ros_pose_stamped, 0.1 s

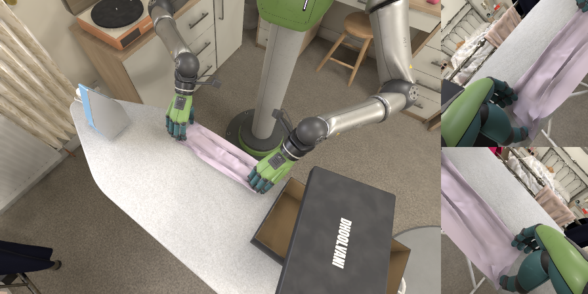R 597 -119 896, 6 2 -100, 98 20 6, 58, tips 16 10 124, 21 82 126, 4 83 125, -13 83 122, -28 86 109. L 625 188 896, 6 -3 -100, -90 43 -6, 51, tips 15 -14 125, 21 -80 125, 4 -79 126, -13 -79 122, -28 -82 109. Camera 900 217 1588, -39 -25 -89, -51 86 -2
right_pose: {position: {x: 0.5967, y: -0.1189, z: 0.8960}, orientation: {x: 0.632, y: 0.774, z: 0.023, w: 0.016}}
right_gripper: {position: 0.0576}
right_thumb: {thumb_x: 0.0158, thumb_y: 0.0102, thumb_z: 0.1245}
right_index: {index_x: 0.0212, index_y: 0.0823, index_z: 0.1256}
right_middle: {middle_x: 0.0039, middle_y: 0.0833, middle_z: 0.1251}
right_ring: {ring_x: -0.0127, ring_y: 0.0833, ring_z: 0.1217}
right_little: {little_x: -0.0276, little_y: 0.0857, little_z: 0.1093}
left_pose: {position: {x: 0.6249, y: 0.1875, z: 0.8963}, orientation: {x: -0.531, y: 0.847, z: -0.027, w: 0.018}}
left_gripper: {position: 0.0507}
left_thumb: {thumb_x: 0.0151, thumb_y: -0.0135, thumb_z: 0.1247}
left_index: {index_x: 0.0209, index_y: -0.0797, index_z: 0.1252}
left_middle: {middle_x: 0.0042, middle_y: -0.0788, middle_z: 0.1258}
left_ring: {ring_x: -0.0125, ring_y: -0.0794, ring_z: 0.1216}
left_little: {little_x: -0.0276, little_y: -0.0818, little_z: 0.1093}

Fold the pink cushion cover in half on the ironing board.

right_pose: {position: {x: 0.5950, y: -0.1189, z: 0.8972}, orientation: {x: 0.630, y: 0.772, z: 0.067, w: 0.054}}
right_gripper: {position: 0.0599}
right_thumb: {thumb_x: 0.0149, thumb_y: 0.0078, thumb_z: 0.1248}
right_index: {index_x: 0.0211, index_y: 0.0818, index_z: 0.1256}
right_middle: {middle_x: 0.0039, middle_y: 0.0835, middle_z: 0.1251}
right_ring: {ring_x: -0.0127, ring_y: 0.0835, ring_z: 0.1217}
right_little: {little_x: -0.0275, little_y: 0.0857, little_z: 0.1094}
left_pose: {position: {x: 0.6237, y: 0.1883, z: 0.8975}, orientation: {x: -0.529, y: 0.843, z: -0.080, w: 0.047}}
left_gripper: {position: 0.0495}
left_thumb: {thumb_x: 0.0148, thumb_y: -0.0134, thumb_z: 0.1247}
left_index: {index_x: 0.0209, index_y: -0.0793, index_z: 0.1252}
left_middle: {middle_x: 0.0041, middle_y: -0.0790, middle_z: 0.1254}
left_ring: {ring_x: -0.0125, ring_y: -0.0791, ring_z: 0.1217}
left_little: {little_x: -0.0277, little_y: -0.0820, little_z: 0.1093}
